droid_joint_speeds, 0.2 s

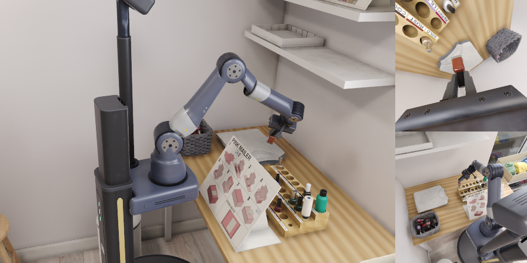R joints 17 43 75 44 72 -91, 580 1 263, 14 66 -74, -85 46 25, 17. Torso joints 534. Base. Camera -482 -1271 1034, 42 80 -44, 89 -45 4

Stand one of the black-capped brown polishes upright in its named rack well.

[0.25, 0.39, -0.32, -0.03, -0.04, -0.84, 0.90, 0.000, 0.000, 0.000, 0.00]
